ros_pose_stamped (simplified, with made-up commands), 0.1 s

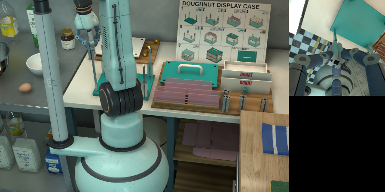R 309 198 252, 0 -6 -100, -5 -100 6, 19, tips 0 -14 144, 16 9 145, -17 9 145. Base. Camera -1046 -285 1088, 77 16 -61, 17 -98 -3
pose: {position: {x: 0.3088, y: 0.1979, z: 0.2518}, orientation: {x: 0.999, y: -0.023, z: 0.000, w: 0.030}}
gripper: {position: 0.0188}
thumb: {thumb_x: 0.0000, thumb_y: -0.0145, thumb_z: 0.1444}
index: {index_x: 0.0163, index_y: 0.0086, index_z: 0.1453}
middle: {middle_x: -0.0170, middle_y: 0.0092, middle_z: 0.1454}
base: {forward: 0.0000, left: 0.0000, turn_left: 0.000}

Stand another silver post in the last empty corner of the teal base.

pose: {position: {x: 0.3119, y: 0.1984, z: 0.2478}, orientation: {x: 1.000, y: -0.010, z: 0.003, w: 0.021}}
gripper: {position: 0.0038}
thumb: {thumb_x: 0.0000, thumb_y: -0.0106, thumb_z: 0.1425}
index: {index_x: -0.0098, index_y: 0.0053, index_z: 0.1312}
middle: {middle_x: 0.0108, middle_y: 0.0037, middle_z: 0.1293}
base: {forward: -0.0001, left: 0.0000, turn_left: 0.000}
